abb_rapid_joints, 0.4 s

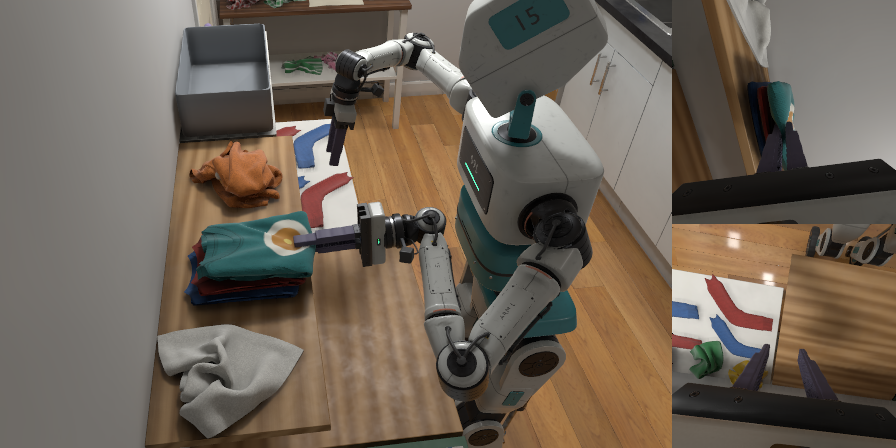R joints 97 74 -80 120 -87 96 -134, 410 -330 1059, 17 1 -98, -1 100 0, 51. L joints 64 39 -72 139 -11 -96 165, 531 135 1177, 100 1 -6, 6 0 100, 8. Torso joints 400. Base. Camera 574 1021 2006, -10 -75 -66, -99 13 0
T_ROB_R: MoveAbsJ [97.0,73.7,-80.0,120.0,-87.0,96.3,-134.2], vmax, fine, tool0;
T_ROB_R: g_MoveTo 51.1;
T_ROB_L: MoveAbsJ [63.8,39.5,-72.0,139.1,-10.9,-96.2,164.8], vmax, fine, tool0;
T_ROB_L: g_MoveTo 7.6;
Set_torso [400.1];
Set_base [0.0,0.0,0.0];

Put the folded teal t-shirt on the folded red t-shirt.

T_ROB_R: MoveAbsJ [97.0,73.6,-80.0,119.9,-87.0,96.4,-134.2], vmax, fine, tool0;
T_ROB_L: MoveAbsJ [57.8,38.7,-70.9,141.7,-17.3,-97.1,162.6], vmax, fine, tool0;
T_ROB_L: g_MoveTo 22.6;
Set_base [-0.2,0.0,0.0];
